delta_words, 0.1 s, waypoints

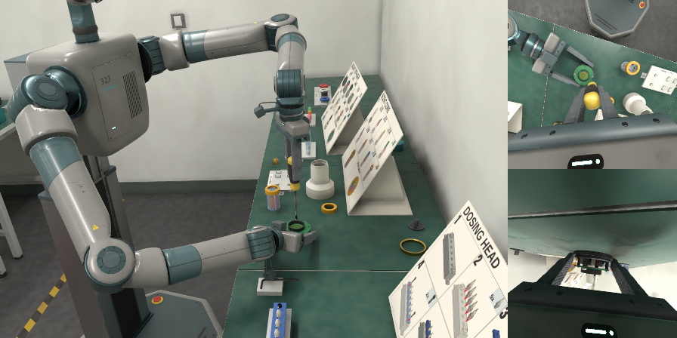R 58 762 1130, 41 44 80, -89 1 45, 91. L 63 589 1167, 0 100 2, -30 -1 95, 29. Base. Camera 780, -4 44 90, 100 9 0

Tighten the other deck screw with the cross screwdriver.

R down 1 tipleft 1 close 10 L left 2 down 10 near 3 tipnear 1 cw 24 close 29 B500501500
